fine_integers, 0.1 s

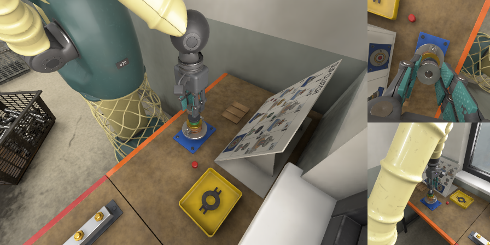R 607 11 185, 0 0 -100, -100 -3 0, 37. Base. Camera 874 -261 588, -47 40 -79, 71 70 -7
60658,1056,18516,22556,-21821,40,3667,0,0,0

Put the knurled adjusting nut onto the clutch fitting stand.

60271,1933,18199,22577,-21846,1,3081,-2,3,0
